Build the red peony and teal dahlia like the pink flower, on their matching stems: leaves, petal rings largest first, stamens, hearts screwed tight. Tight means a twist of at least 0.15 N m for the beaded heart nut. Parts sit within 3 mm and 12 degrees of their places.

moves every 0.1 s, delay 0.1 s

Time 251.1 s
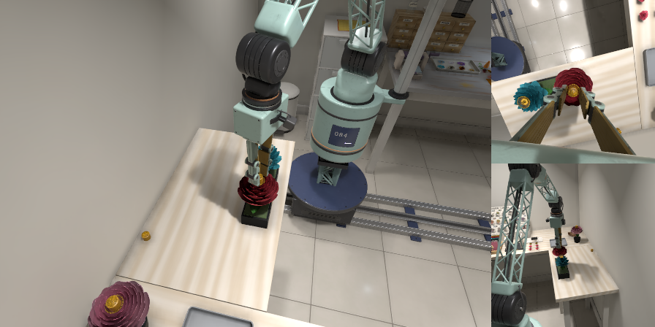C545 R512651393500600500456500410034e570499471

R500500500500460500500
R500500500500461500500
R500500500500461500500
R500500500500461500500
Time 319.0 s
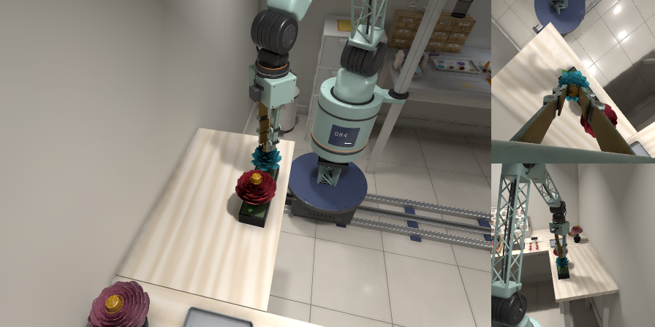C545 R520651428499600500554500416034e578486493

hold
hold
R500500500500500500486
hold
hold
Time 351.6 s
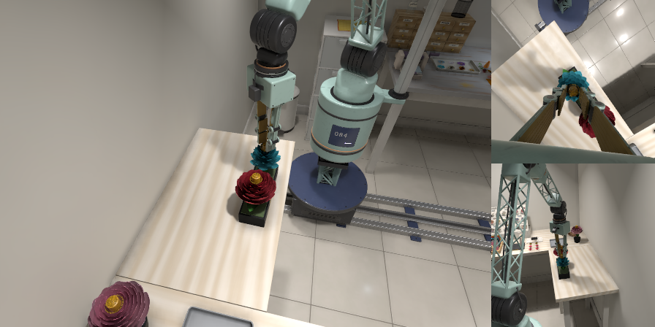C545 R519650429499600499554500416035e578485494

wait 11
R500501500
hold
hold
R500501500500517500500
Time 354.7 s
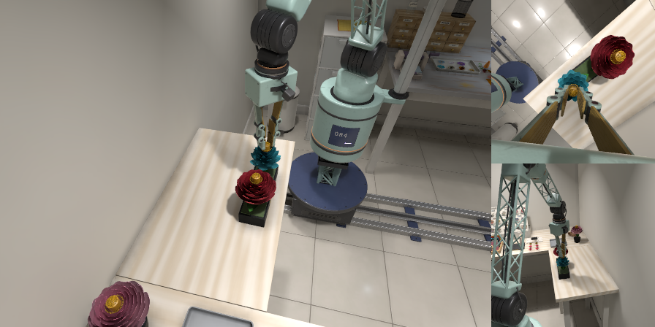C545 R519650430499600501406500465024e578486493

R500500499499527500500
R500500498500511500500
R500500498500502500500
hold
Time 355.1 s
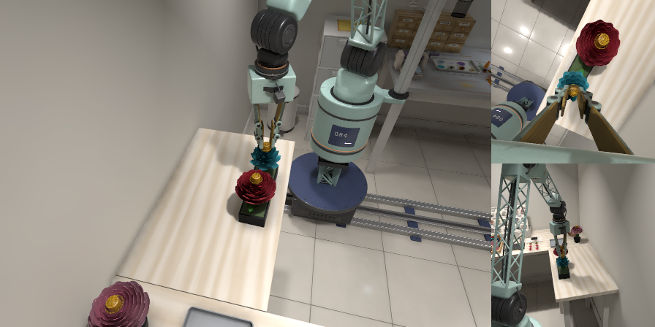C545 R520650430500600502401500489024e578486493

R500500499499501500500
R500501499499514500500
R500501499499530500500
R500501498500538500500
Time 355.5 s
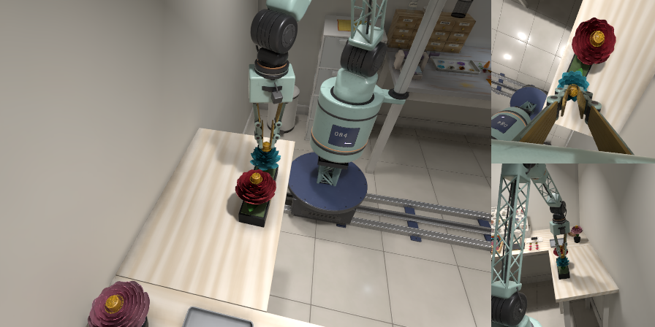C545 R520650431500600500401500511023e578485494

R500501498500540500500
R500501498499540500500
R499500498499530500500
R499500498499513500500
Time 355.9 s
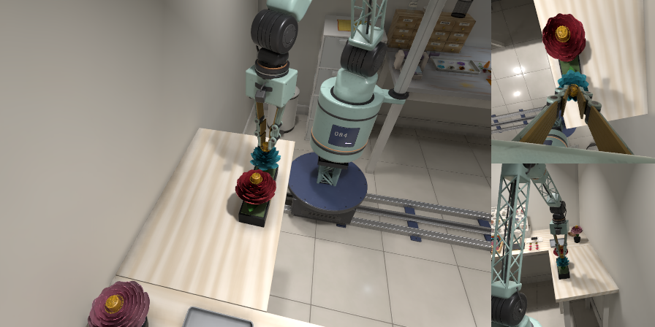C545 R520651430500600501421500562024e578486493

hold
hold
R499500498500517500500
R499500498500535500500
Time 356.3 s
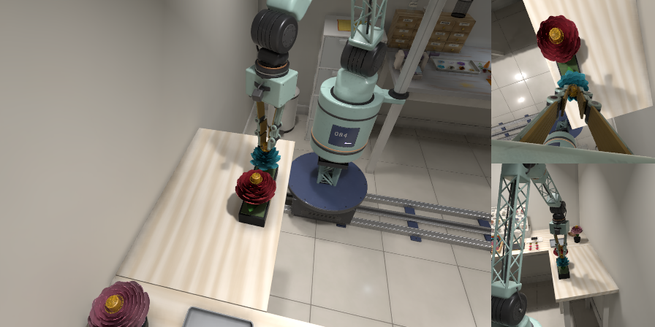C545 R520651430500600501429500571024e578486493

R499500499499541500500
R499500499499540501500
R499500499499539500500
R499500499500526500500
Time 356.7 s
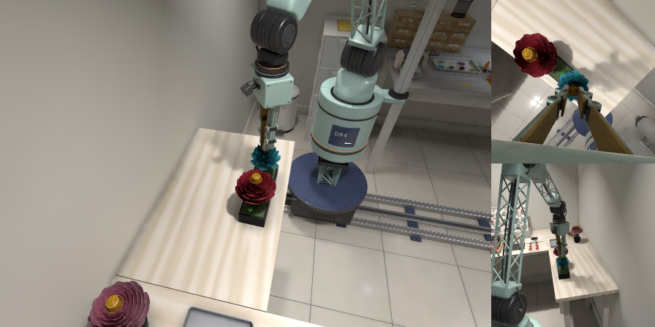C545 R521651430501600500483500599023e578486493

R499500499500510500500
hold
hold
R499500499500517501500
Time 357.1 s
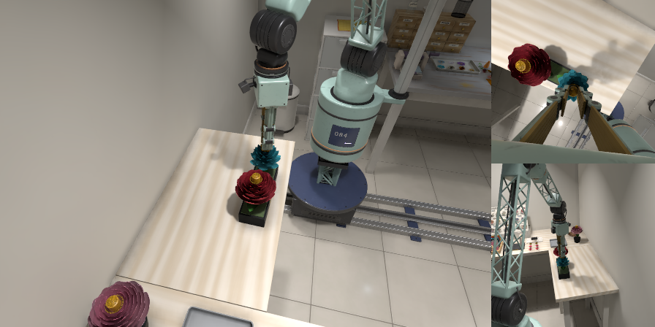C545 R521651430501600500492500600023e578486493

R499500500499535501500
R499500500499541500500
R499500500500540500500
R499500499500539500500
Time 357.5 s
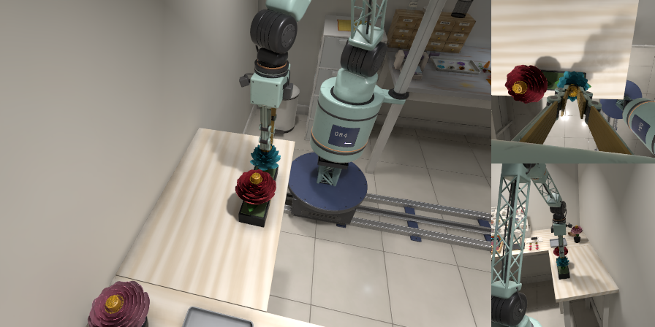C545 R521651429501600499546500589024e578486493

R500500500500526501500
R499500500500510500500
hold
hold
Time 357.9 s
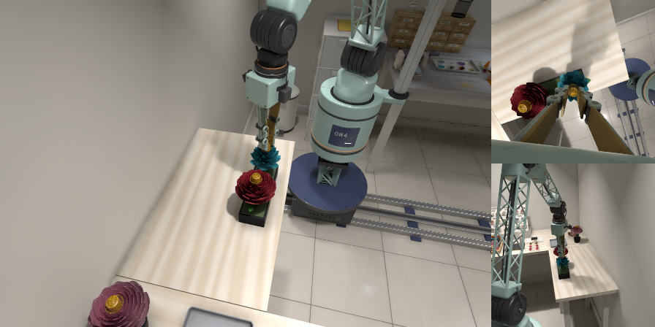C545 R521651429501600499566500575023e578486493

R500500500500517501500
R499500500500534501500
R499500500500540500500
R500500500500537500500
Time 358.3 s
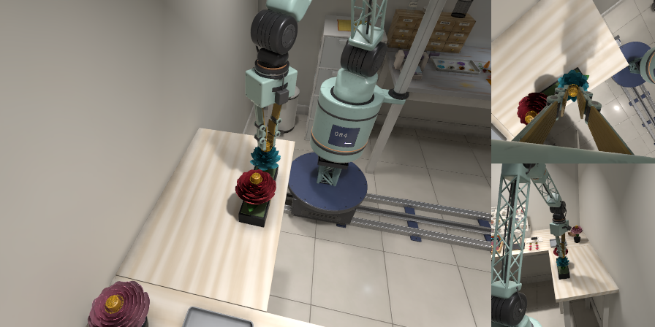C545 R520651428500600500590500543024e578486493

R500500500500523500500
hold
hold
hold
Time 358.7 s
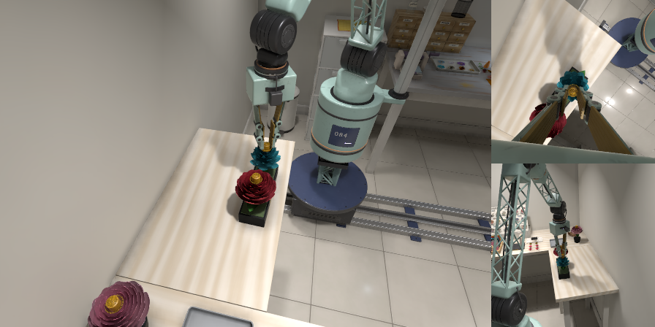C545 R520651428500600500597500524024e578486493

R500500500500517500500
R500500500500535500500
R500500500500533500500
R500500500500517500500
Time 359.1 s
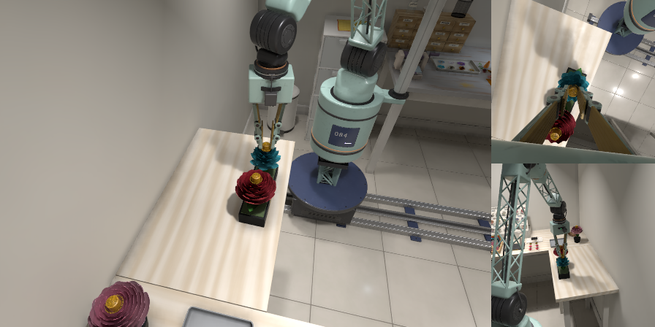C545 R520651428500600500599500488024e578486493

hold
hold
R500500500500500500490
hold
hold
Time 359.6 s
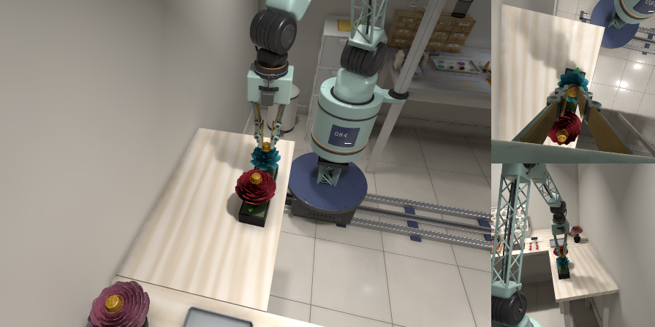C545 R520651428500600499599500483023e578486493

hold
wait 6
R500500500500507500500
R500500500500514500500
R500500500500511500500
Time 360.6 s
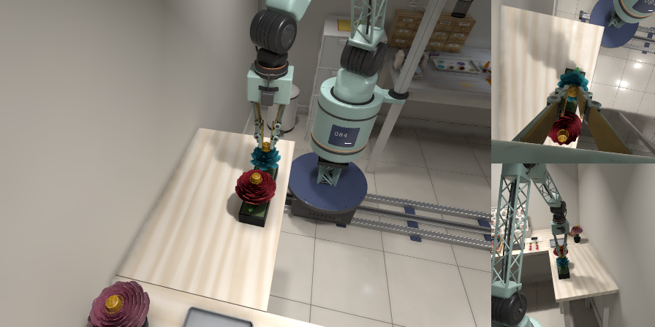C545 R520651428500600499597500477023e578486493

hold
hold
R500500500500508500500
R500500500500513500500
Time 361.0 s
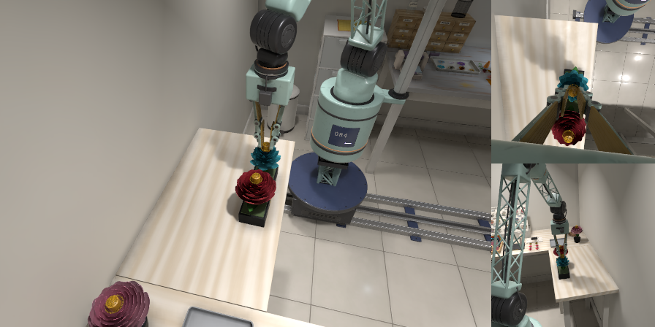C545 R520651428500600499595500470023e578486493

R500500500500510500500
hold
hold
R500501500500507500500
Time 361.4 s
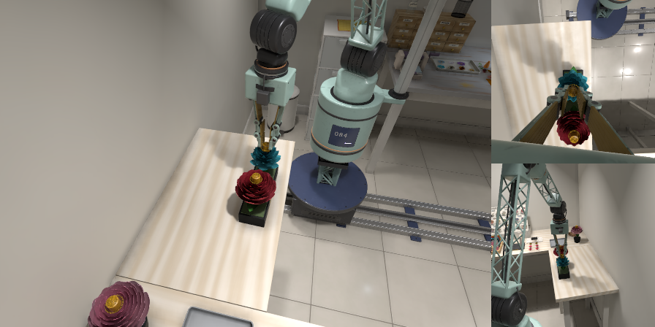C545 R520651428500600500591500459023e578486493

R499501500500512500500
R499501500500509500500
hold
hold
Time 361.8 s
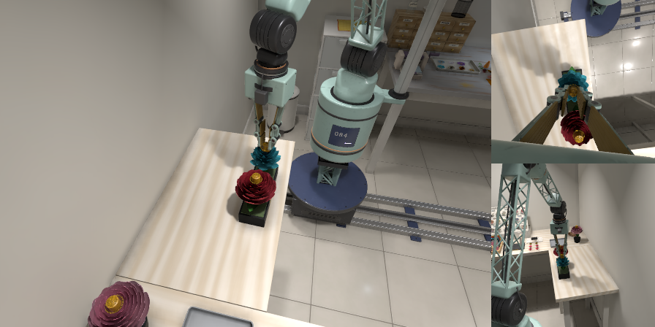C545 R519651428500600500587500450023e578486493

R500501500500501501505
hold
R500501500500501500514
R499501500500501500513
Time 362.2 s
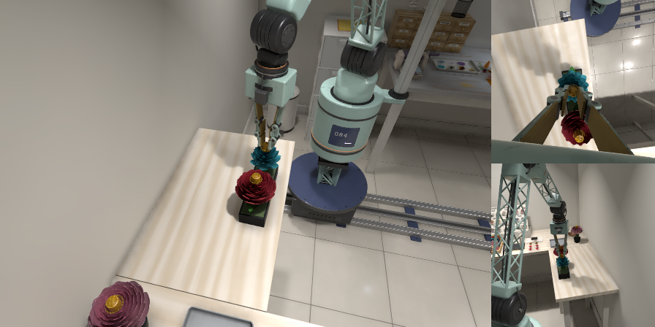C545 R519650428499600499586500450026e578486493

hold
hold
R500500500500500500512
hold
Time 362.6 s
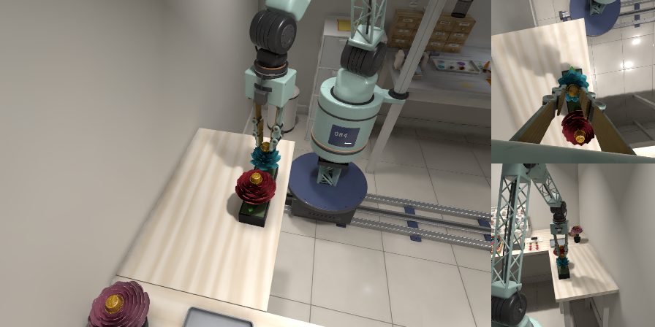C545 R519651428500600499586500449036e578486493

hold
hold
hold
R501499500
R501497500
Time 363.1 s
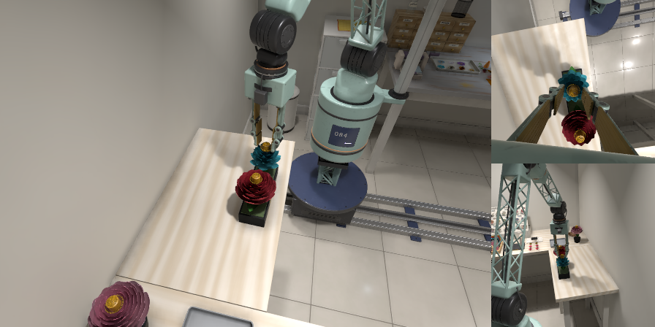C545 R519651428500600499586500449048e578486493

R500491500500500500505
R500483499
R500474500
R500468500
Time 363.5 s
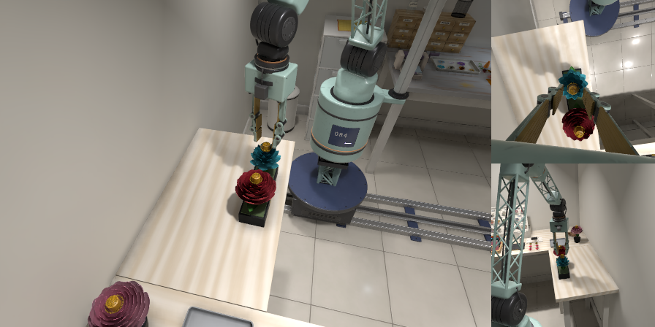C545 R519644428499600499586500449053e581483497

R500464500500500500497
R500463500
R501463503
R502464506501500499507
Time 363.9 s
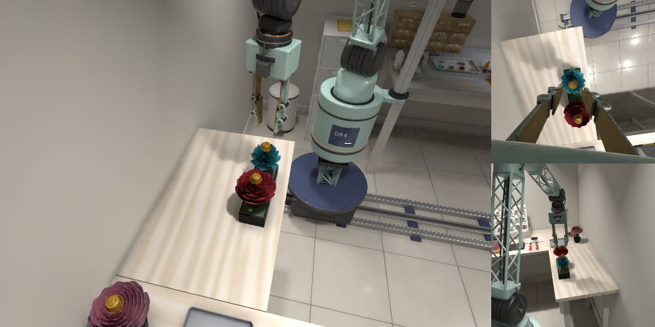C545 R520627429499600499586500449053e588479504

R502467508
R502472508
R501480507
R500488505
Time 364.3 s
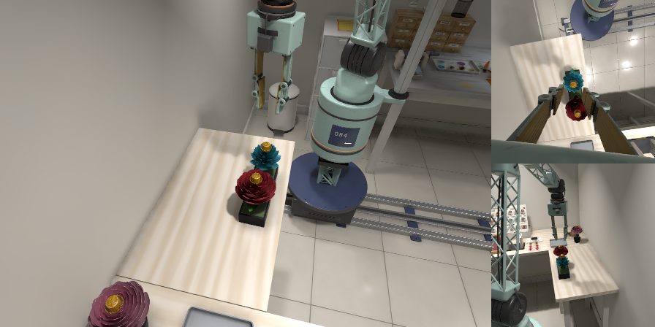C545 R521615432499600499586500449050e593477511

R499495502
hold
hold
hold
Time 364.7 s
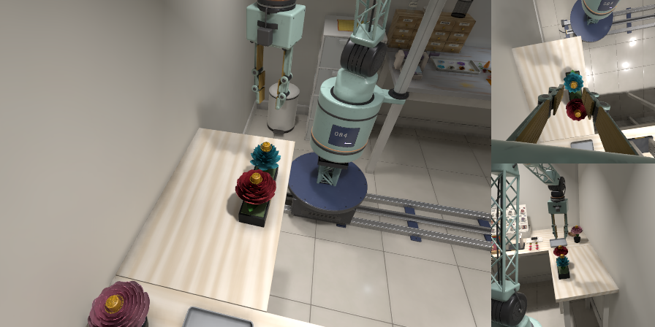C545 R520613433500600499586500449050e593477511

hold
hold
hold
hold
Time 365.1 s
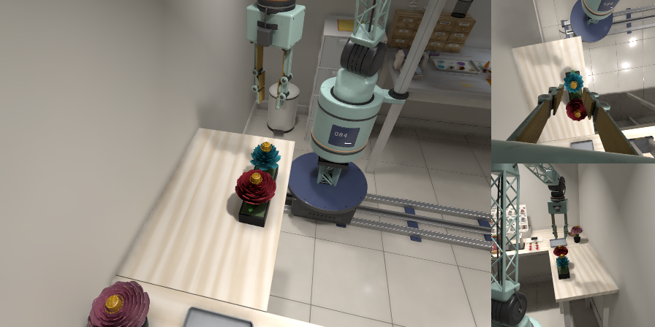C545 R520613433500600500586500449050e593477511

hold
hold
hold
hold
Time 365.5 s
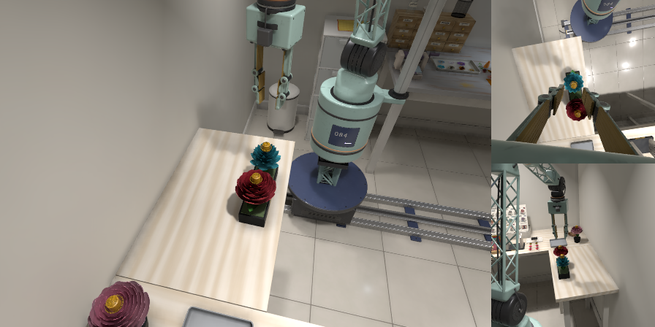C545 R520613433500600500586500449050e593477511

done
